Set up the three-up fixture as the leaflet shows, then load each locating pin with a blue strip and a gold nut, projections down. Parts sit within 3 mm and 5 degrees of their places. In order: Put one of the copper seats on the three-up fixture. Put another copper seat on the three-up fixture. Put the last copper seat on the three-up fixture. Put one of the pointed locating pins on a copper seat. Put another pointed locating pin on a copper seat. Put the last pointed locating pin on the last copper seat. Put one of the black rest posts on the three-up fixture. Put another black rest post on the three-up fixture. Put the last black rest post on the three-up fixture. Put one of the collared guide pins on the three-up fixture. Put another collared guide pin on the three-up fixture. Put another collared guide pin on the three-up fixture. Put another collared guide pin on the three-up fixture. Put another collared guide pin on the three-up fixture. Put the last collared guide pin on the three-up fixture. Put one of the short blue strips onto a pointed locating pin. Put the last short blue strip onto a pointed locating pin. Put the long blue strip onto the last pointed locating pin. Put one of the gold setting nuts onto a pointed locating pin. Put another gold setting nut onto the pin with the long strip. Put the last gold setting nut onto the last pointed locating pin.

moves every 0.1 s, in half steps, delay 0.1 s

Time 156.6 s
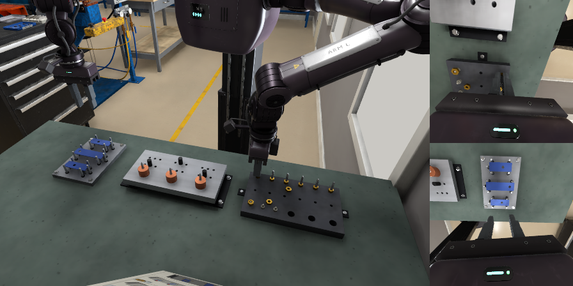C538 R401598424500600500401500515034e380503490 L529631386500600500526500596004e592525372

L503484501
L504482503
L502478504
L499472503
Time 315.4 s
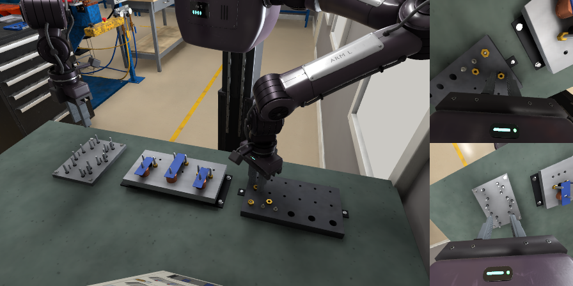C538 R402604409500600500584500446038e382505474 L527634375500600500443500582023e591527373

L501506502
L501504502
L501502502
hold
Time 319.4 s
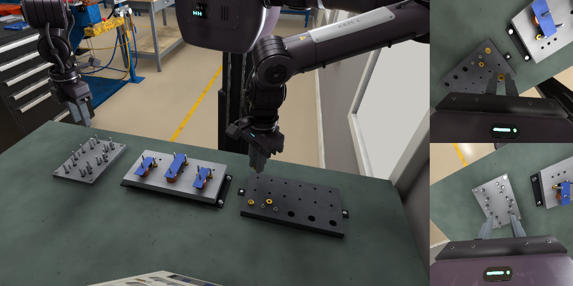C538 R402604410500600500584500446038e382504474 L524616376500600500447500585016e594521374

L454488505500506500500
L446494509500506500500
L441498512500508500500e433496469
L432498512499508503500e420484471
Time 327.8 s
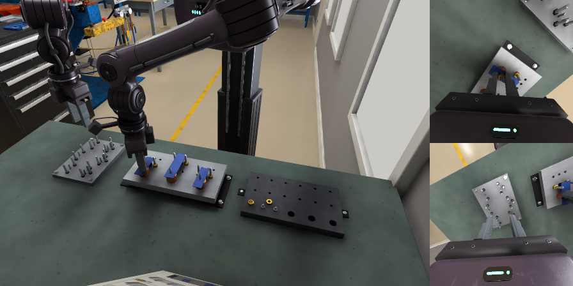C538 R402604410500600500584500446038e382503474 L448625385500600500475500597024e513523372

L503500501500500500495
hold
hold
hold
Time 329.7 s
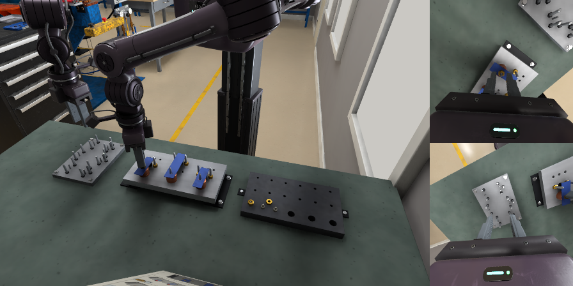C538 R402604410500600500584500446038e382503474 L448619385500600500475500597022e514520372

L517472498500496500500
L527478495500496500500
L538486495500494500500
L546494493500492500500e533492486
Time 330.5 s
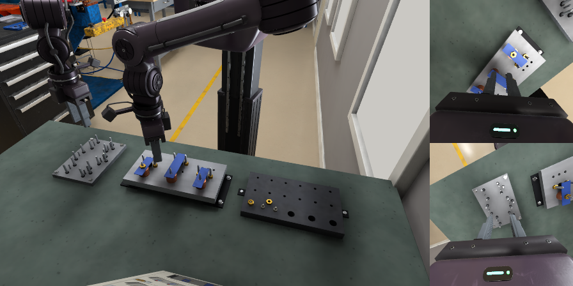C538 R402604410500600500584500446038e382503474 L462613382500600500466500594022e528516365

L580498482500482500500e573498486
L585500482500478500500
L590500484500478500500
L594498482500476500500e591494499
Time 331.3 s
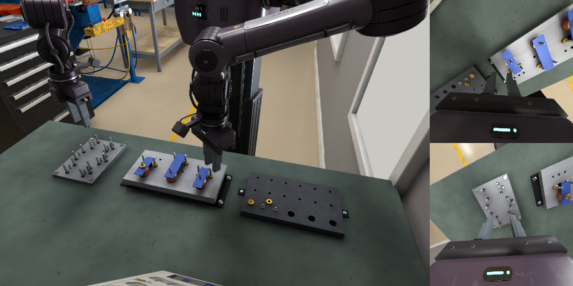C538 R402604410500600500584500446038e382504474 L499613373500600500438500578022e567515363

L585498482499478498500
L577496484499480498500
L572498486500484500500
L563500488500486500500
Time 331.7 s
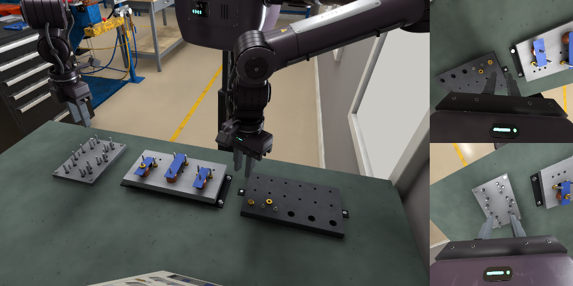C538 R402604410500600500584500446038e382503474 L518613368500600500425500566022e586515369

L555506488500488500500
L546512488500490500500
L536524491499492498500
L526532494499492498500
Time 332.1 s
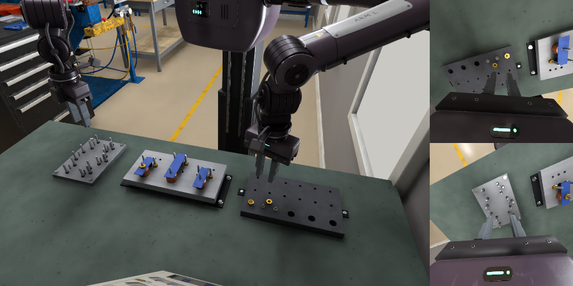C538 R402604410500600500584500446038e382503474 L530614365500600500419499559022e598517376

L517538498500492500500
L509542500500494500500
L504540503500496500500
L503534501498496501500
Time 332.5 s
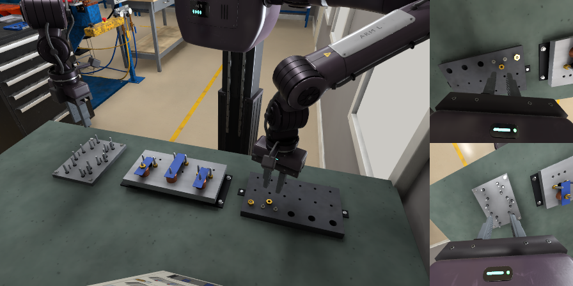C538 R402604409500600500584500446038e382503474 L535623363500600501416500554022e599519377

L502528504
L500524504
L499516503
L498508501500500500500e488498490
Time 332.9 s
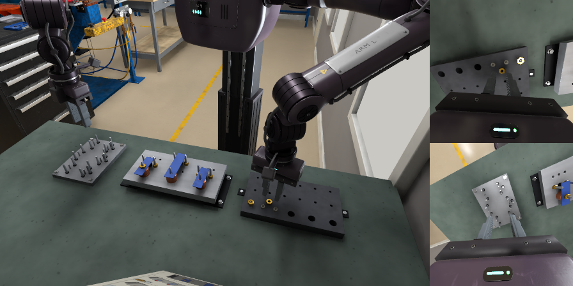C538 R402604409500600500584500446038e382503474 L535630364500600500415500553022e597522376

L501504502
hold
hold
hold
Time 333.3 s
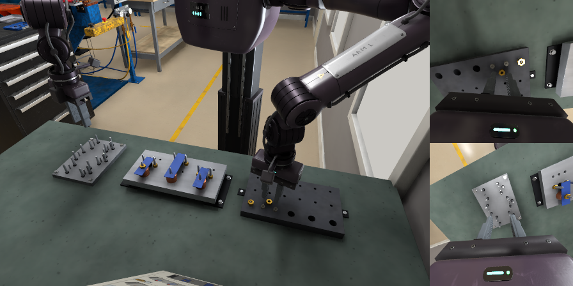C538 R402604409500600500584500446038e382504474 L535632363500600500415500553022e596522375

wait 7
L499498503
hold
hold
L499500503
hold
hold
L501500502
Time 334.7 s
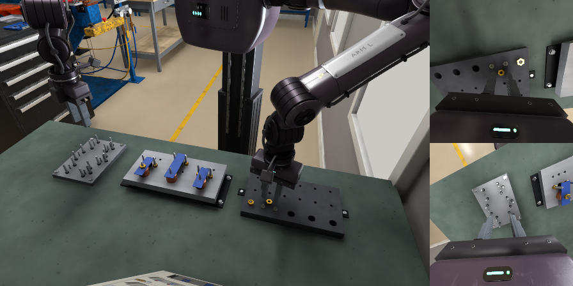C538 R402604409500600500584500446038e382504474 L534632364500600500415500553022e596522375

L501502502500502500500
L499504503
L499504503500502500500
L501504502
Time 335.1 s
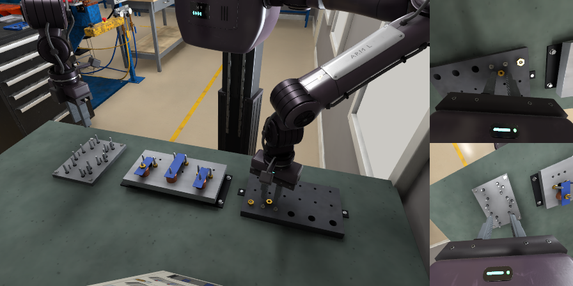C538 R402604409500600500584500446038e382504474 L534633364500600500415500553022e595522375

L501504502
L501504502
L501504502
L501504502
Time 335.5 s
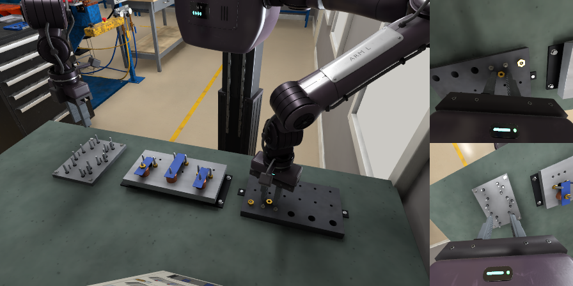C538 R402604409500600500584500446038e382504474 L534634364500600500416500554022e595522375

L501504502
L501504502
L501504502
hold
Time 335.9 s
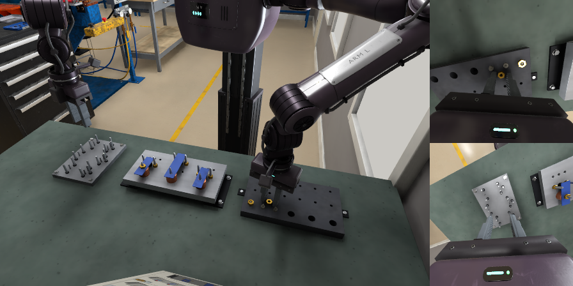C538 R402604409500600500584500446038e382504474 L534635364500600500416500554022e595523374

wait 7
L502498504500500500495
hold
L501498502
hold
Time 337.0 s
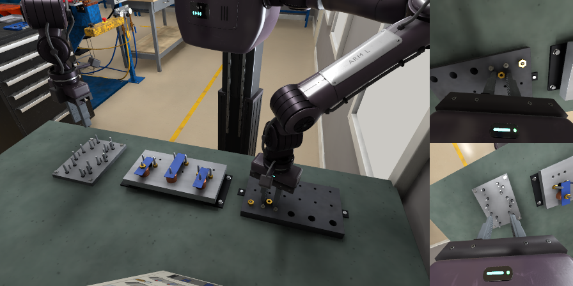C538 R402604409500600500584500446038e382504474 L535635364500600500416500554022e595523374

L501498502498500501495
hold
L499498503500500500495
hold
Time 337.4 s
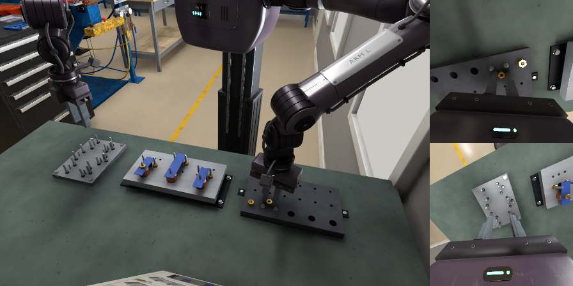C538 R402604409500600500584500446038e382504474 L535635364500600500416500554016e595523375

hold
hold
L501500502500500500504
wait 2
L501498502
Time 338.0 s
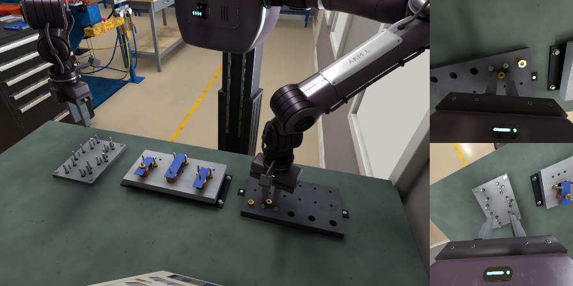C538 R402604409500600500584500446038e382504474 L534635364500600500416500554016e595523374

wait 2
L499494503
L499488503
L501484502
L502482504
L502480504
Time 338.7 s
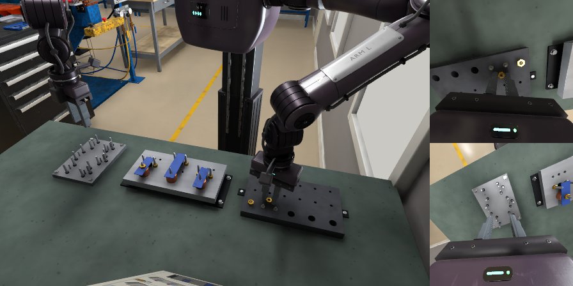C538 R402604409500600500584500446038e382504474 L534633364500600500416500554016e596522375

L500476500
L500470500500502500500
L500464500500504500500
L498458501500506500500
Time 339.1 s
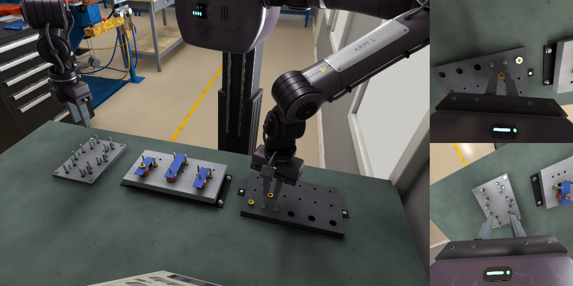C538 R402604409500600500584500446038e382504474 L534628364500600500416500554016e597521376

L495454503500508500500
L489454505499508498500e491482496
L482460509501508497500
L471470510500510500500
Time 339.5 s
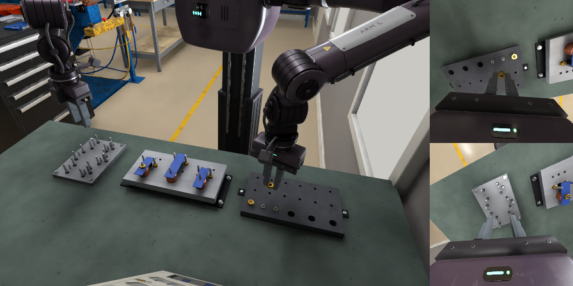C538 R402604409500600500584500446038e382504474 L533618364500600500419500559016e599518377

L462482513500510500500
L453490513500512500500
L445494514500514500500
L437496518500518500500e437492464
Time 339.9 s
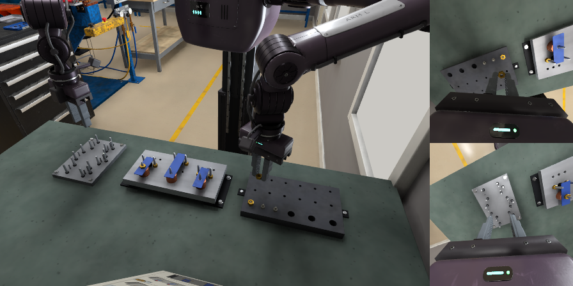C538 R402604409500600500584500446038e382503474 L525614366500600500424500565016e592516373

L432498521500520500500
L426496522501522502500
L420496524501526502500
L416496524498526501500e407494475
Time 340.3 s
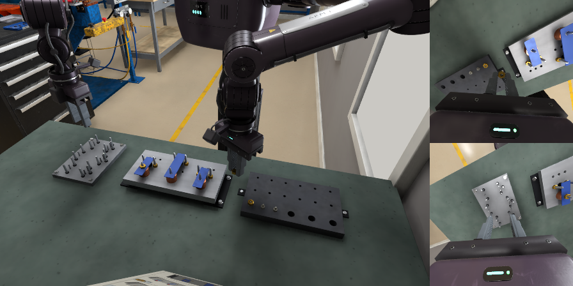C538 R402604409500600500584500446038e382503474 L509613370500600500435500576016e577515365

L413498523498524501500
L418498523500522500500
L426500522500520500500
L435498517501516502500
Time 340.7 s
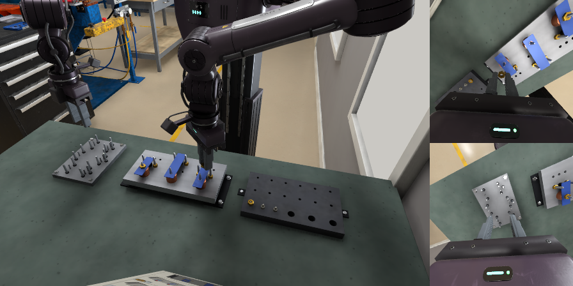C538 R402604410500600500584500446038e382503474 L490613375501600500451500587016e556515361

L443498515501514502500e437498505
Re500504496 L451500514498510501500
L459500512498508501500e454502505
L465504511501506502500
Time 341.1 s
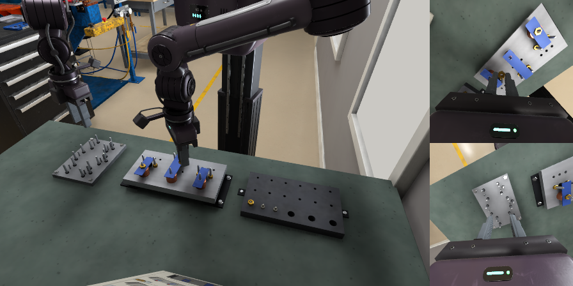C538 R402604410500600500584500446038e382505475 L477613379501600500460500592016e542514362

L475510508500504500500
L482510505
L493516504
L498514501
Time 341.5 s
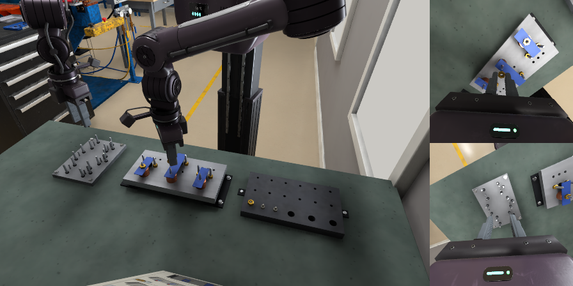C538 R402604410500600500584500446038e382505475 L470615380501600500464500593016e535516363

L502510499
hold
hold
hold
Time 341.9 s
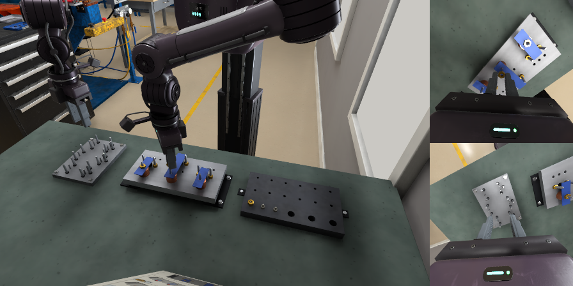C538 R402604410500600500584500446038e382505475 L469618380500600500463500593016e534518363

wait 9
L504500500
hold
hold
hold
hold
L503500501
L503502501
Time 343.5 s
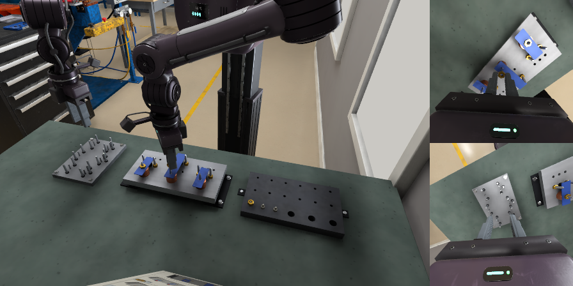C538 R402604410500600500584500446038e382505475 L470618380500600500463500593016e535518363

L503502501
L503504501
L503506501
L503506501
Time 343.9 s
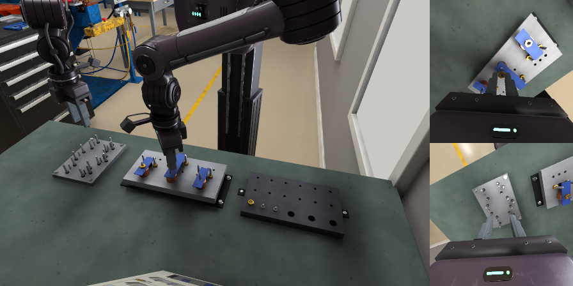C538 R402604410500600500584500446038e382505475 L469619380500600500463500593016e534519363

L503506501
L503506501
L503506501
L503506501
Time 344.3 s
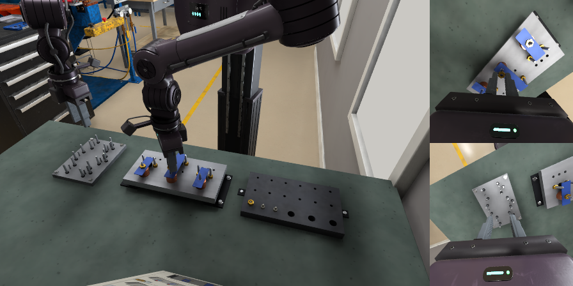C538 R402604410500600500584500446038e382505475 L470620380500600500464500593016e534520363

L503506501
L503506501
L503506501
L503506501
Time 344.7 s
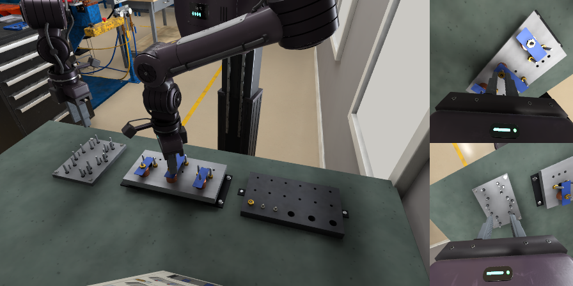C538 R402604410500600500584500446038e382505475 L470622380500600500464500593016e534521364

L503508501
L503508501
L503506501
L503504501
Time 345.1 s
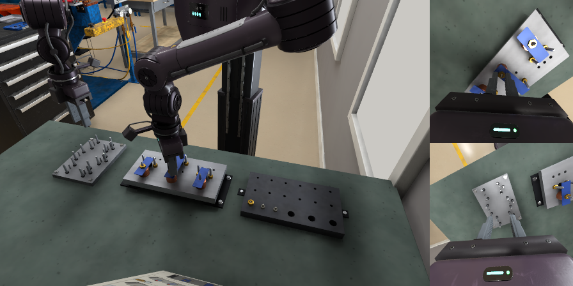C538 R402604410500600500584500446038e382505475 L469624380500600500464500593016e534522364

hold
L503500501
L503500501
L503502501
hold
L503498501
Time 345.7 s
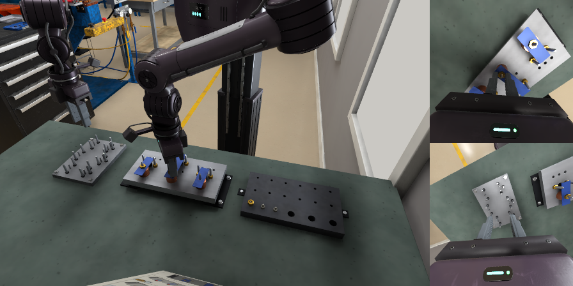C538 R402604410500600500584500446038e382505475 L469625380500600500463500593016e533522364

hold
hold
hold
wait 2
L503500501500500500515
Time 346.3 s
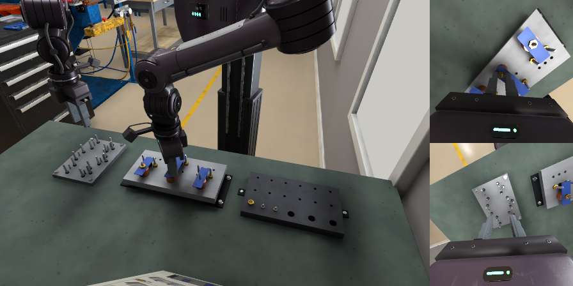C538 R402604410500600500584500446038e382505475 L469625380500600500464500593016e533522364

L503500501500500500507
hold
hold
hold
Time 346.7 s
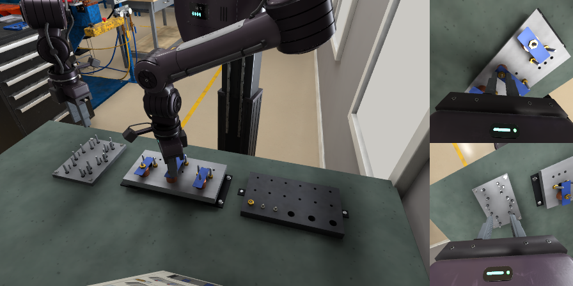C538 R402604410500600500584500446038e382505475 L469625380500600500463500593023e533522364

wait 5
L503494501
L503488501
L503484501
L501480502
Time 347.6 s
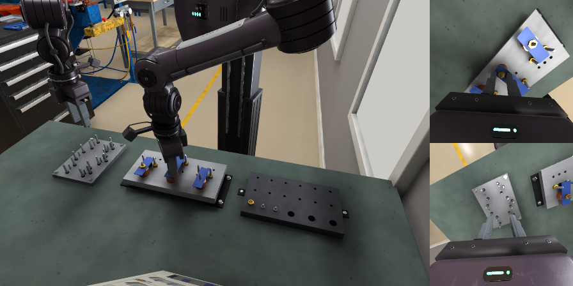C538 R402604410500600500584500446038e382505475 L469624380500600500464500593023e534522364

L501478502
L503476501
L505474502
L509472500
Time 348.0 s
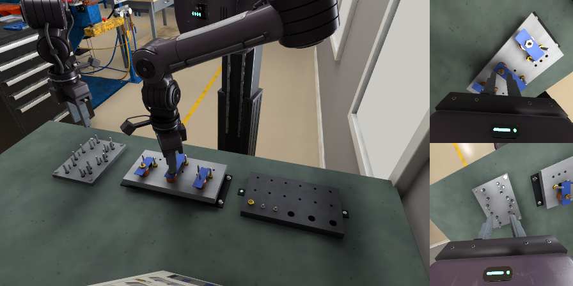C538 R402604410500600500584500446038e382505475 L469619380500600500463500593023e534519363

L514474497
L523480493500502500500
L531486491
L538492487
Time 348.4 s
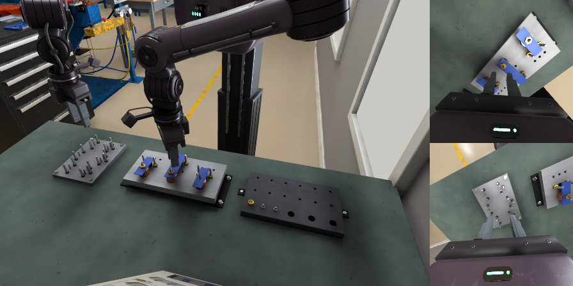C538 R402604410500600500584500446038e382505475 L472614379500600500464501593023e538517363

L546498486500502500500
L553500485e549490495
L561498483500504500500
L565496478500504500500
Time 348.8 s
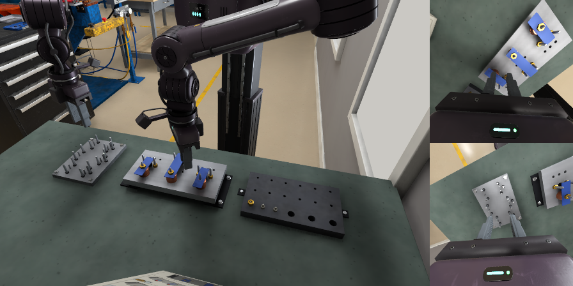C538 R402604410500600500584500446038e382505475 L481613376500600500465500594023e548515362

L571498476502504499500
L574498474500504500500
L575498476500506500500e571492511
L575498476
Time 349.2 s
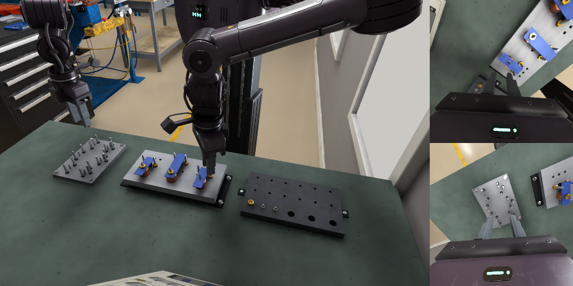C538 R402604410500600500584500446038e382505475 L497613370500600500468500595023e564514362

L569500477500504500500
L562502480500504500500
L552506483
L546512488499502498500
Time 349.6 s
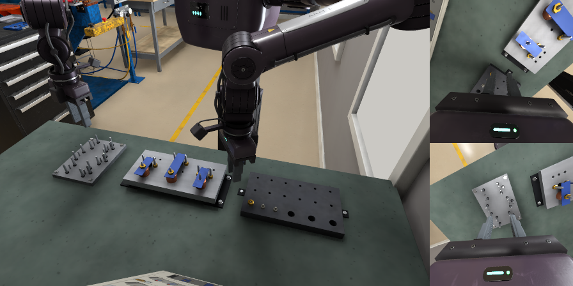C538 R402604410500600500584500446038e382504474 L512613364500600500472500596023e579514366

L536522491
L528528493500502500500
L520536495500502500500
L513540498e491510496
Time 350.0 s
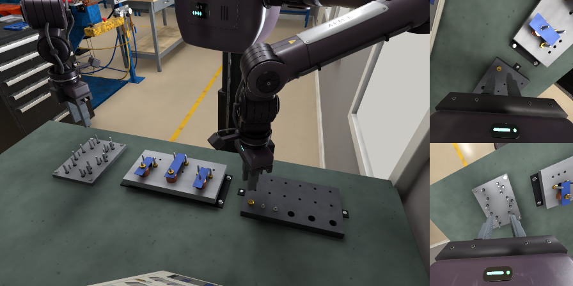C538 R402604410500600500584500446038e382504474 L520617362500600500473500596023e586516369

L505538502500502500500
L503532501
L501526502
L500520500
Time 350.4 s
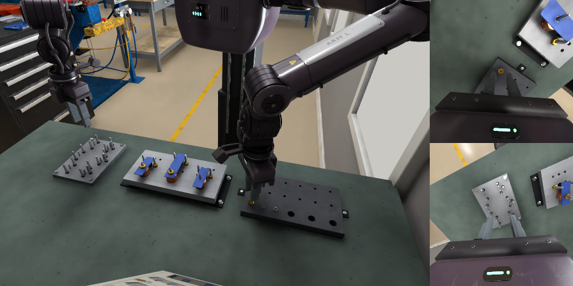C538 R402604409500600500584500446038e382504474 L522626361500600500475500597023e585518368

L501514502
L502508504
L502504504
hold
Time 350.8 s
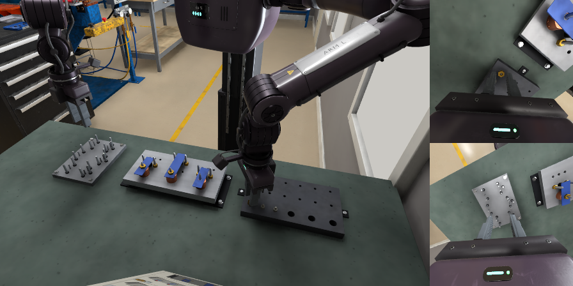C538 R402604409500600500584500446038e382504474 L522630361500600500475500597023e584520368

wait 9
L499498503
hold
hold
hold
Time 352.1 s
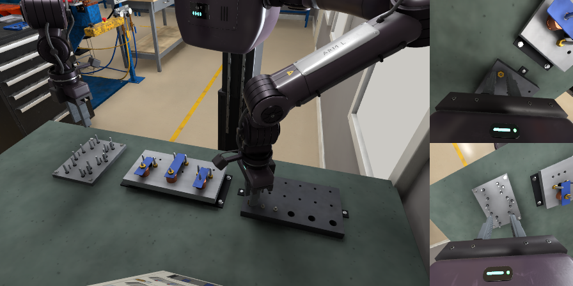C538 R402604410500600500584500446038e382504474 L521630361500600500474500597023e583520368

L501500502
L501502502
L501504502
hold
L501502502
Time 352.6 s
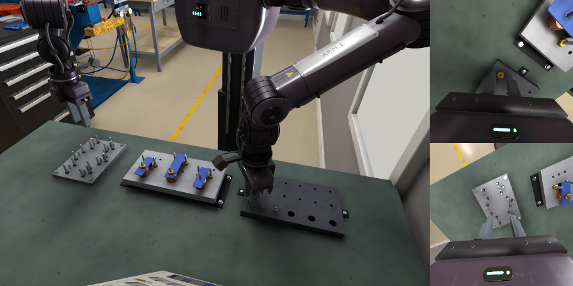C538 R402604409500600500584500446038e382504474 L521631361500600500474500597023e583520368

L501502502
L501504502
L501504502
L501504502
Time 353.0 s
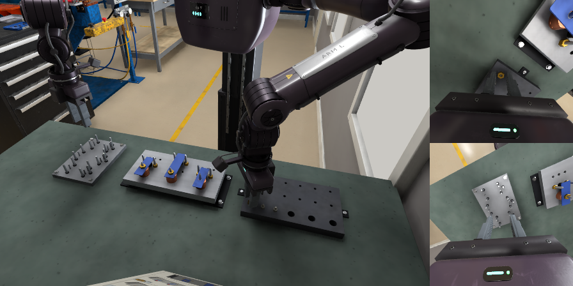C538 R402604410500600500584500446038e382504474 L521632361500600500474500597023e583521368

L501504502
L501504502
L500504500
L500504500
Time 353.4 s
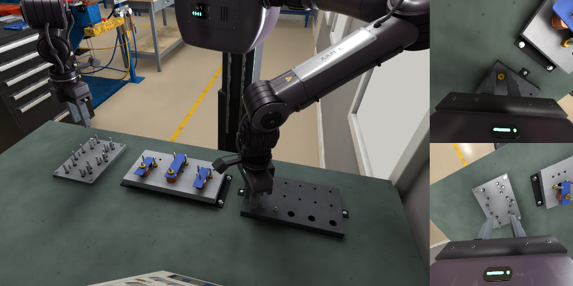C538 R402604409500600500584500446038e382504474 L521633361500600500475500597023e583521368

hold
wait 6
L501500502
L502500504498500501495
L502500504
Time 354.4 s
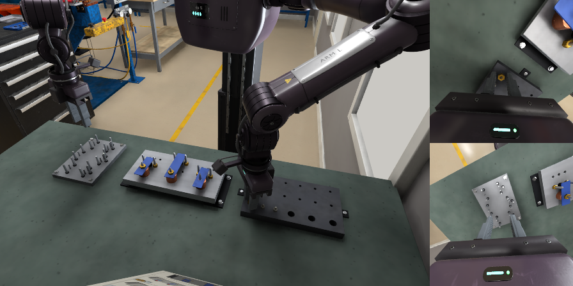C538 R402604409500600500584500446038e382504474 L521633361500600500474500597023e582522367

L501500502500500500500
hold
L501498502500500500495
L501498502500500500495
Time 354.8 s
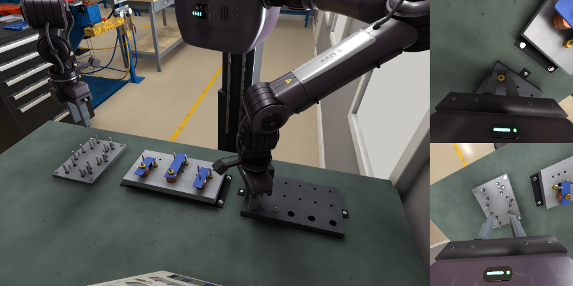C538 R402604410500600500584500446038e382504474 L521634361500600500475500597017e582522368

hold
hold
L501498502500500500495
hold
hold
L501500502
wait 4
L501494502
L501490502
